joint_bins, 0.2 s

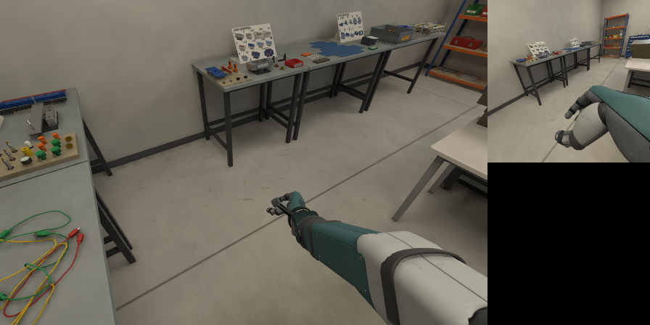R joints -65 25 114 -13 61, 286 583 138, -28 65 -71, 93 36 -4, 16, tips 15 25 124, 15 68 125, 7 44 74. Torso joints 598. Base. Head 60 41. Camera -17 246 708, 37 65 -66, 87 -50 0

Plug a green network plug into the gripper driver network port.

128 128 128 128 128 43 128 128 128 128 128 128 128 128 128 128 101 128 128 128 128
